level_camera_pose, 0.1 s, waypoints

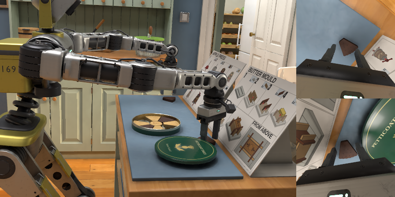R 238 437 1111, 0 100 0, -72 0 -70, 60. L 124 412 1663, 0 100 0, 93 0 38, 60. Base. Camera 471, 1 26 96, 100 -5 0
R560609528500600500428500430060 L531603666500600500593500538060 B500500500

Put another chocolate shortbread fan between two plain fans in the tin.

R560609528499600500428500430043 L531603666500600500593500537060
